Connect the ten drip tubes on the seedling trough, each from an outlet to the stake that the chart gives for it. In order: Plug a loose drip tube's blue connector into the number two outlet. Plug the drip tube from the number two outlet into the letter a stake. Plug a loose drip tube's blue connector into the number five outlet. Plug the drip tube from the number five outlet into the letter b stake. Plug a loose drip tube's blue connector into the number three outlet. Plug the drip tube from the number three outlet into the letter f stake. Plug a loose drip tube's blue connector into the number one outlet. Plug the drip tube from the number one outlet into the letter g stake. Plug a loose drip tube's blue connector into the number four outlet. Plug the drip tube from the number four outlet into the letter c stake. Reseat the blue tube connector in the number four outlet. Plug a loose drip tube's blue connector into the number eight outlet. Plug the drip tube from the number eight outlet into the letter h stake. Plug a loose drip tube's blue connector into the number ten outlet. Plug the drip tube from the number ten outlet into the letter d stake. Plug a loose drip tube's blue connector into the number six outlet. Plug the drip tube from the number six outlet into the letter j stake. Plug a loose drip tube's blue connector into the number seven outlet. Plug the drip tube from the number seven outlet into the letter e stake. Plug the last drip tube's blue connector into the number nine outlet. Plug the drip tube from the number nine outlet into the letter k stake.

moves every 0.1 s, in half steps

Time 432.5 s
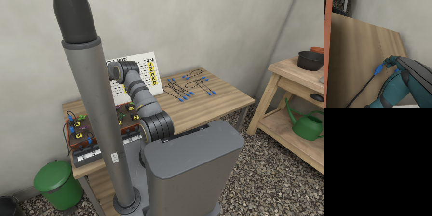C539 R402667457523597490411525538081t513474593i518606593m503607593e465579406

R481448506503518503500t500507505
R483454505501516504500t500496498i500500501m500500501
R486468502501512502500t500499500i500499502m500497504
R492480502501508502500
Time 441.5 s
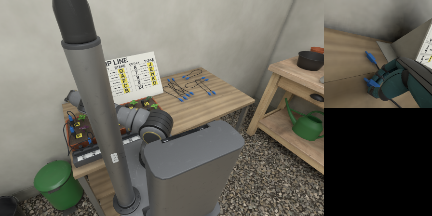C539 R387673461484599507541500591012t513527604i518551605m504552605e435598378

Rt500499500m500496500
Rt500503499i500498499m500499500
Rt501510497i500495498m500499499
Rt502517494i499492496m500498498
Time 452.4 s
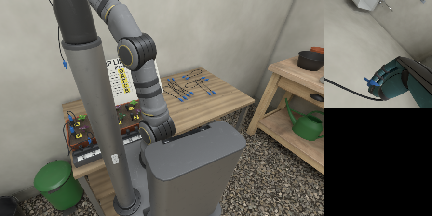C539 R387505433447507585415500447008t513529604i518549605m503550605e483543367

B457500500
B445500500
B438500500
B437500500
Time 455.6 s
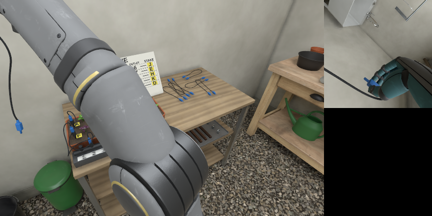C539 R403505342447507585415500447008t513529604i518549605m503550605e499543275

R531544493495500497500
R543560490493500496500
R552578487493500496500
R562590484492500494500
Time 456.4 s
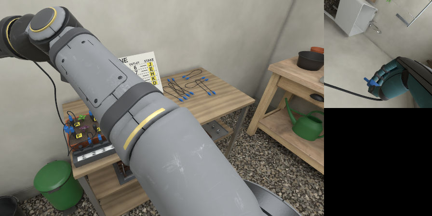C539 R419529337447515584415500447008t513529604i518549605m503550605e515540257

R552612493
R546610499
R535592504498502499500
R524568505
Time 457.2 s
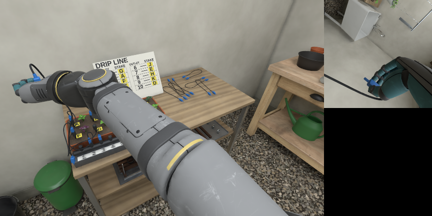C539 R427551337448517584415499448008t513529604i518549605m503550604e523542251

R512530505e554506541
R514532504e584516573
R512542507e593524591
R512548507e589532597
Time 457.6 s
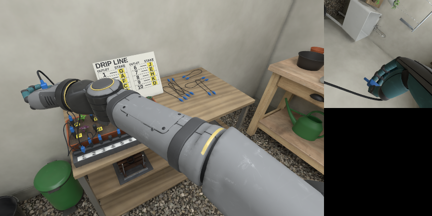C539 R429556337448516584415500448008t513529604i518549605m503550604e533544258

R510552505
R511554503498498499500
R518568503
R525588507
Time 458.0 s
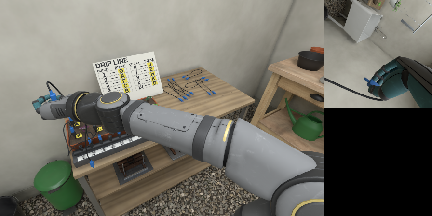C539 R432564338448517584415500447008t513529604i518549605m503550604e544549271

R529602508
R528606511
R523592506
R520574503e533556542
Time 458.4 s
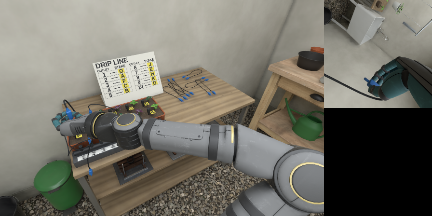C539 R436578339448517584415499447008t513529604i518549605m503550604e555563286

R513548500
R508528500
hold
hold
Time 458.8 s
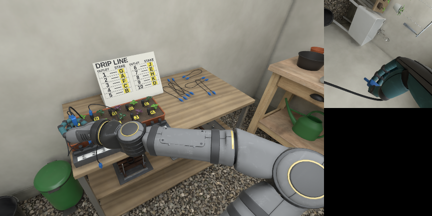C539 R437584339448517583415499447008t513529604i518549605m503550604e558567289

R501500502
hold
hold
hold
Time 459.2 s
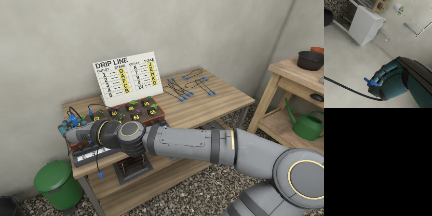C539 R437584339448518583415499447008t513529604i518549605m503550604e558567289

R501506502e499504498
R501516502e499516498
R501532502e500530500
R500546500e501546502
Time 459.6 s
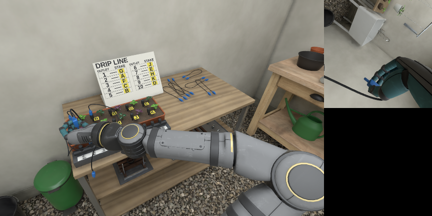C539 R437586339448518583415499447008t513529604i518549605m503550604e558568289

R498560501e502560508
R498568501e503568510
R499568502e502566506
R501566502e501566504
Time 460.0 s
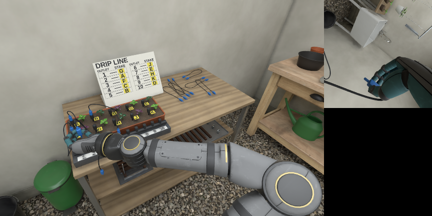C539 R437597339448518583415499447008t513529604i518549605m503550604e558578290

R501560502e499560498
R501562502e500562500
R501562502e500562500
R501562502e500562500
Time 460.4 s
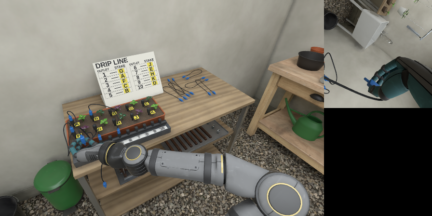C539 R437606339448518583415499447008t513529604i518549605m503550604e558587290

R500562500e500562500
R500558500e499560498
R500560500e499560498
R501560502e500560500
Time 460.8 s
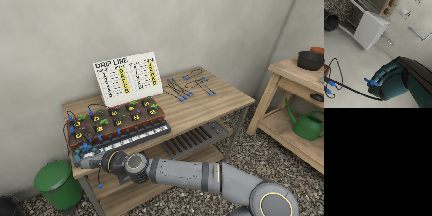C539 R437615339448518583415499447008t513529604i518549605m503550604e558596290

R501558502e500558500
R501556502e500556500
R501552502e499554496
R501544502e497546488
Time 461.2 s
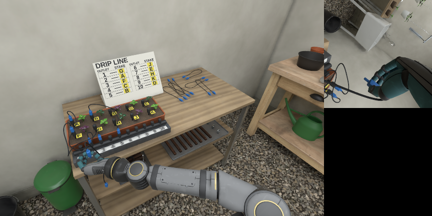C539 R437624339448518583415499447008t513529604i518549605m503550604e558605290

R501530502
hold
hold
hold
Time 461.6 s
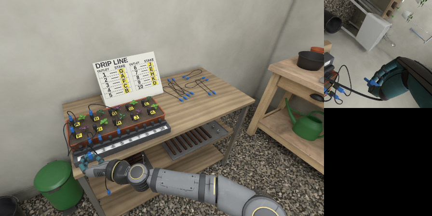C539 R437626339448518583415499447008t513529604i518549605m503550604e558609289

hold
hold
hold
hold
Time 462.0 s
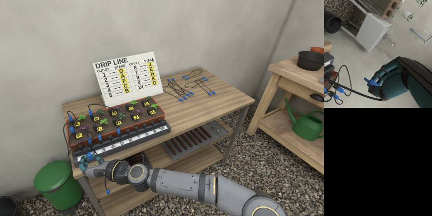C539 R437627339448518583415499447008t513529604i518549605m503550604e558609289

hold
hold
hold
hold
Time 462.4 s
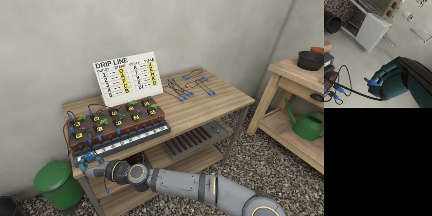C539 R437627339448518583415499447008t513529604i518549605m503550604e558609289

hold
hold
hold
hold
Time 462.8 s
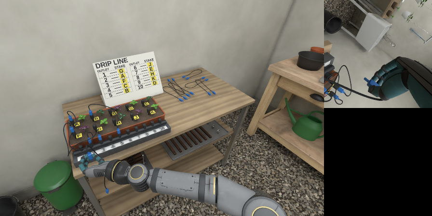C539 R437627339448518583415499447008t513529604i518549605m503550604e558609289

hold
hold
hold
hold
hold
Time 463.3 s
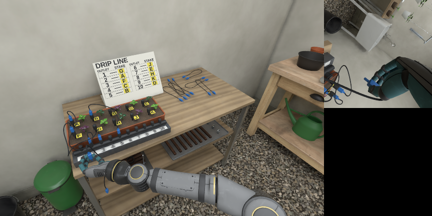C539 R437627339448518583415499447008t513529604i518549605m503550604e558609289

R496506509500502500500
R494512521502504501500
R490524536502506501500
R488532551502508501500e485528550
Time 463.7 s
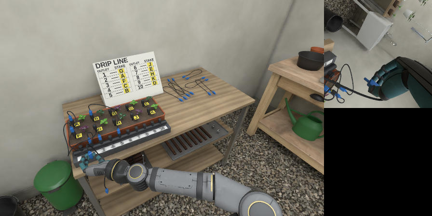C539 R436629342449517585414500449008t513529604i518549605m503550604e557611292

R485540563503510503500e478528554
R481544572503512503500
R476548574503512503500e465526560
R466550570501512502500
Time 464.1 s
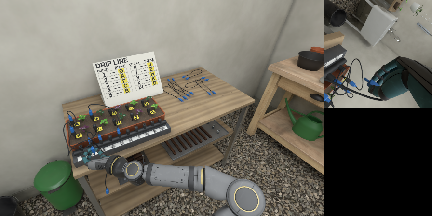C539 R434635352454515588411499454008t513529604i518549605m503550604e554615300

R450550558501508502500e441512563
R434546546
R423540537e421500558
R420534532500502500500
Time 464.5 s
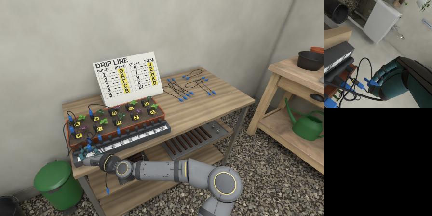C539 R424642360456514589410498456008t513529604i518549605m503550604e544617310

R420530527
R426524526
R437520520
R451514517
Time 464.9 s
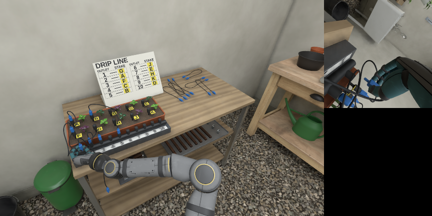C539 R414646364457514589410498457008t513529604i518549605m503550604e533618317

R467508510
hold
hold
hold
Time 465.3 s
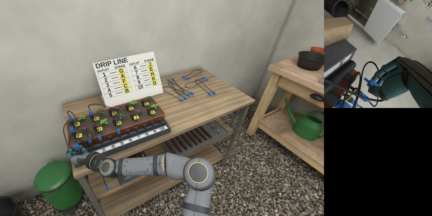C539 R410647365457514589410498457008t513529604i518549605m503550604e529619318

hold
hold
hold
hold
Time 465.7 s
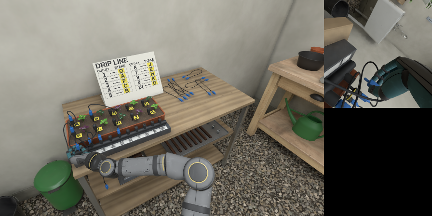C539 R410647365457514589410498457008t513529604i518549605m503550604e529619318

hold
hold
hold
hold
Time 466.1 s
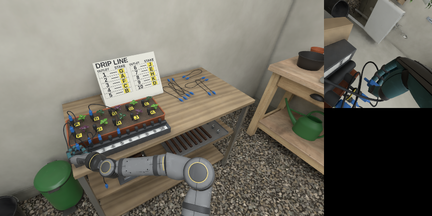C539 R410647365457514589410498457008t513529604i518549605m503550604e529619319

hold
hold
hold
hold
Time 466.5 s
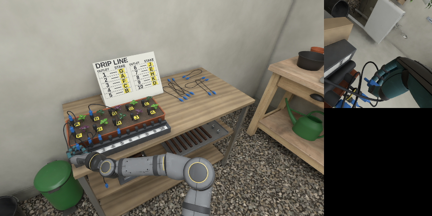C539 R410647365457514589410498457008t513529604i518549605m503550604e529619319

hold
R500504508
R499508517
R497512524
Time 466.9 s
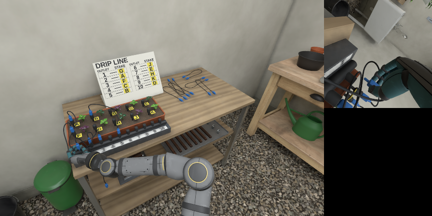C539 R410647365457514589410498457008t513529604i518549605m503550604e529619319

R493512527
R493510525
R492506521
R492502517
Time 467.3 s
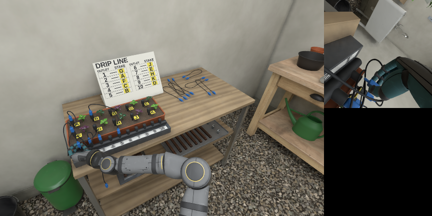C539 R409649369457514589410498456008t513529604i518549605m503550604e527621320

R494500514
R496500514
R496500514
R496500514
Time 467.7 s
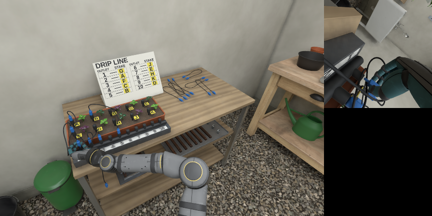C539 R408649372457514589410498456008t513529604i518549605m503550604e526622321

hold
R498500507
hold
hold
